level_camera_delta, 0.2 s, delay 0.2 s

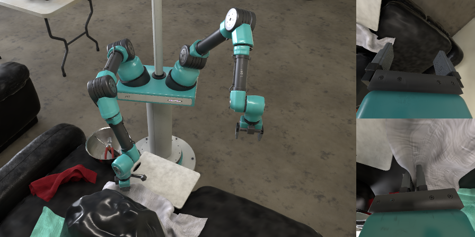R -257 1474 1026, 0 100 0, 15 0 -99, 8. L 344 1130 1086, 0 100 0, 99 0 -12, 94. Camera 2057, 1 69 73, 100 -1 0

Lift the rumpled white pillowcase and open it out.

R547410498501503500497 L500500500
